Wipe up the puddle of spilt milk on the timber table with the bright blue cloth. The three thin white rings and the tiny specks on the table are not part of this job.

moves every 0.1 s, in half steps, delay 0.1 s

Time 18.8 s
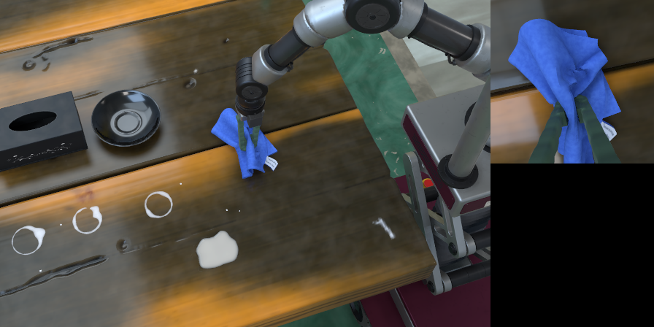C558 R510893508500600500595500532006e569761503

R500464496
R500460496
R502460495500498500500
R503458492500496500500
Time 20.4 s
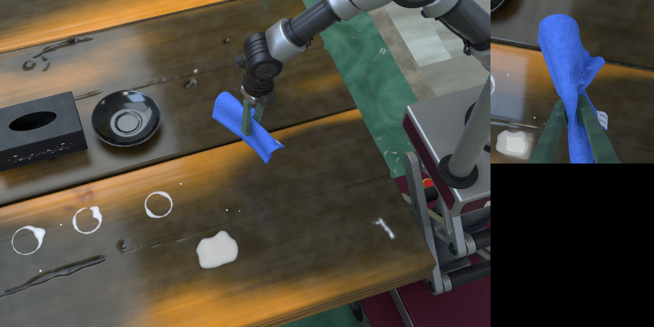C558 R510860497493600501574504567006e584740499

R500480461504468505500
R501484458504468505500
R501488453502468505500
R500490452502468505500
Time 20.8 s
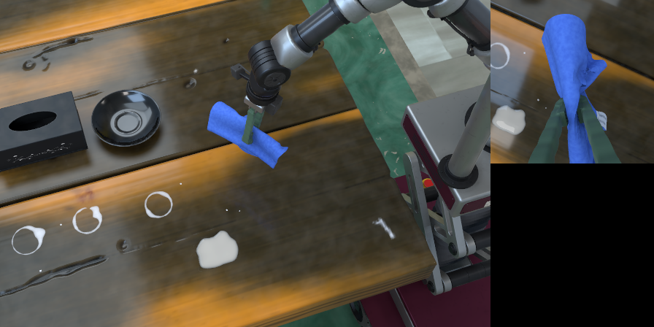C558 R510856489488599502555505583006e586737496

R500494447502466505500
R500498447502466505500
R499498444502466505500
R499498444502468505500
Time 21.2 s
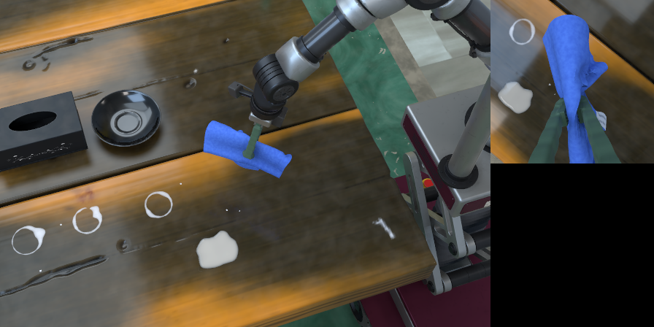C558 R510855478484599500532505595005e587736494

R500498441502468505500
R500500441502468505500
R501500443502470505500
R498502442502472505500
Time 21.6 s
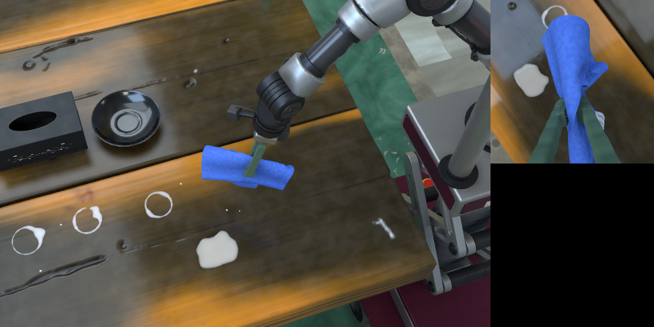C558 R510855465480598497507504600005e587736490

R497504444502472505500
R495504445502474504500
R494504448502476504500
R498504451502478504500
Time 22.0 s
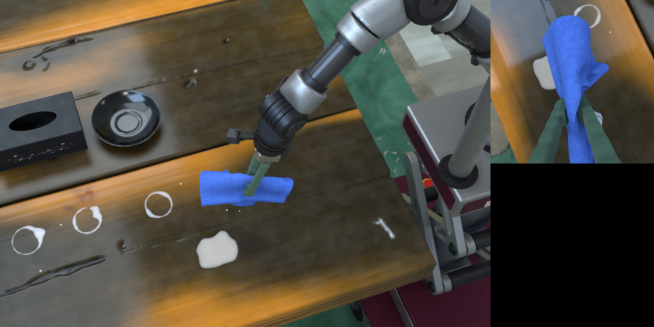C558 R508855453478597495487502599005e585738486

R498504457500480504500
R496502462500484504500
R496502467502486504500
R498502472501490502500
